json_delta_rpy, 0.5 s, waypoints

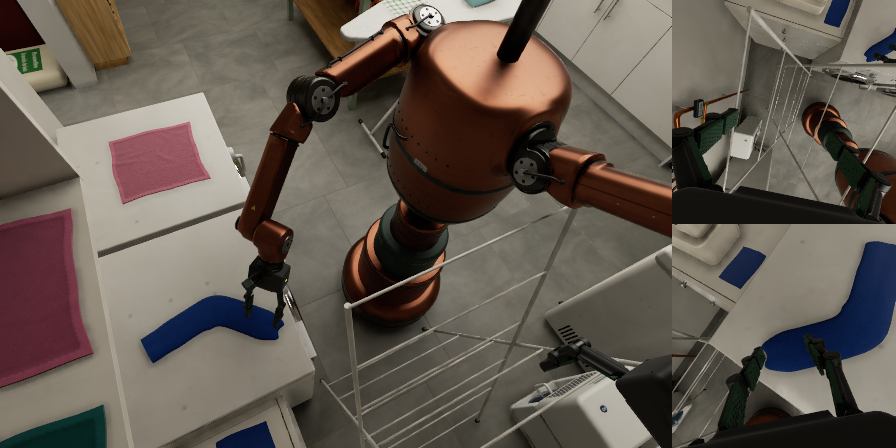R 700 173 926, 35 36 -87, 71 -70 0, 70. L 363 637 1433, 0 0 -100, 0 -100 0, 138. Camera 699 496 1959, -27 -42 -87, -90 43 6

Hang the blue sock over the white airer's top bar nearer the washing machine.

{"right": {"position": {"x": 5.9, "y": 7.9, "z": -54.3}, "rotation": {"roll": 0.0, "pitch": -0.3, "yaw": -0.2}}, "left": {"position": {"x": 0.4, "y": 0.2, "z": -0.4}}}
